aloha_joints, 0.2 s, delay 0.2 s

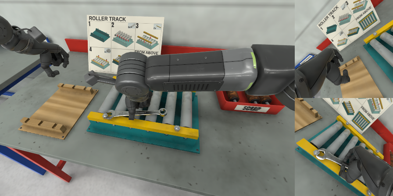R joints 115 0 -97 95 80 -77 92, 439 137 79, -22 6 -97, 97 11 -22, 4, tips 19 33 107, 18 59 108, 6 45 63, -10 43 56, -22 41 51. L joints 139 77 -113 100 86 -69 25, 520 429 172, 0 0 -100, -100 -1 0, 17, tips 17 -24 107, 17 -70 108, 7 -43 74, -10 -40 66, -21 -39 59. Torso joints 181. Base. Camera 162 21 456, 69 16 -71, 20 -98 -3
[2.419, 1.336, -1.978, 1.748, 1.503, -1.204, 0.430, 0.18, 0.017, -0.024, 0.107, 0.017, -0.070, 0.108, 0.007, -0.043, 0.074, -0.010, -0.040, 0.066, -0.021, -0.039, 0.059, 1.998, 0.004, -1.687, 1.651, 1.389, -1.352, 1.612, 0.05, 0.019, 0.033, 0.107, 0.018, 0.059, 0.108, 0.006, 0.045, 0.063, -0.010, 0.043, 0.056, -0.022, 0.041, 0.051, 0.181, 0.000, 0.000, 0.000]

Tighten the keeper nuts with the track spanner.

[2.419, 1.336, -1.978, 1.748, 1.503, -1.203, 0.429, 0.19, 0.018, -0.025, 0.107, 0.017, -0.070, 0.108, 0.007, -0.043, 0.075, -0.010, -0.041, 0.065, -0.021, -0.039, 0.059, 1.995, -0.006, -1.679, 1.631, 1.416, -1.372, 1.612, 0.00, 0.020, 0.039, 0.104, 0.019, 0.055, 0.106, 0.006, 0.045, 0.063, -0.010, 0.043, 0.056, -0.022, 0.041, 0.051, 0.181, 0.000, 0.000, 0.000]
